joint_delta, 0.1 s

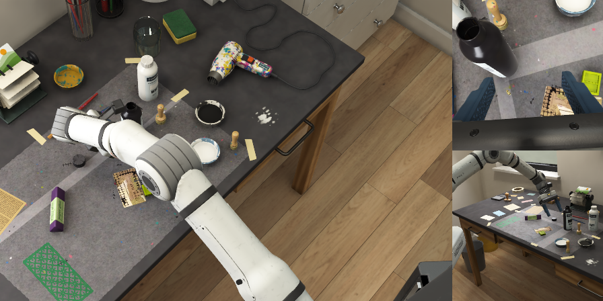R joints 49 62 67 -42 62 -57, 407 -591 868, -47 -35 -81, -55 83 -4, 80. Torso joints 530. Camera 326 415 2415, -9 -53 -84, -100 7 6

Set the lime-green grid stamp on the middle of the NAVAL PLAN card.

R526461569583436483494
